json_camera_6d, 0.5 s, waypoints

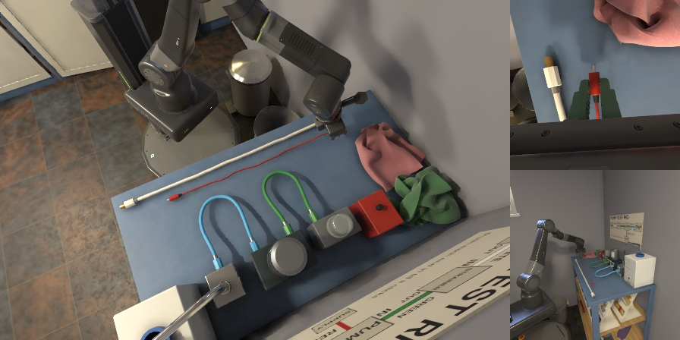R 251 -126 845, 40 22 89, 29 89 -35, 12. Base. Camera 785, 0 -37 -93
{"arm": {"position": [0.251, -0.126, 0.845], "rotation": [0.870, -0.396, -0.293, 0.289, 0.892, -0.346], "gripper": 0.012}, "base": [0.000, 0.000, 0.000]}

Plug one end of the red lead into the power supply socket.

{"arm": {"position": [0.243, -0.101, 0.807], "rotation": [0.908, -0.100, -0.408, -0.062, 0.929, -0.366], "gripper": 0.000}, "base": [0.000, 0.000, 0.000]}
